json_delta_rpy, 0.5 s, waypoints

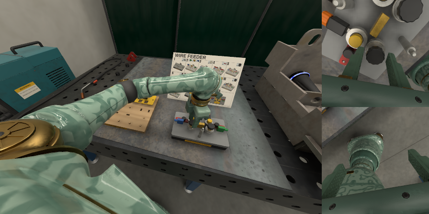R 335 -195 333, 0 0 -100, 0 -100 0, 110. L 483 104 105, 0 0 -100, -75 -66 0, 40. Base. Head 35 44. Camera 146 47 496, 59 41 -70, 57 -82 0

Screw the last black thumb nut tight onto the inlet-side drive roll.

{"right": {"position": {"x": -0.1, "y": 0.2, "z": 0.0}}, "left": {"position": {"x": -0.3, "y": 0.6, "z": 0.2}, "rotation": {"roll": 0.1, "pitch": 0.2, "yaw": 66.9}}}
